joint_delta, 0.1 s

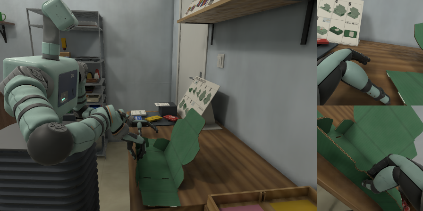R joints 56 63 -67 137 53 -92 110, 411 -150 864, 4 4 -100, 99 14 5, 0, tips 13 31 104, 17 41 104, 6 42 105. L joints -7 30 -16 122 11 -30 91, 438 184 821, 49 -70 -52, -86 -47 -17, 81, tips 13 11 103, 17 -88 105, 4 -90 105. Torso joints 229. Camera 490 -896 1276, 0 96 -27, 100 1 2

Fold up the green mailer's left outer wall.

R524507511491561509485501t504526487i499484491m499490494 L500500500500500500500499t500499500i500499499m500500500
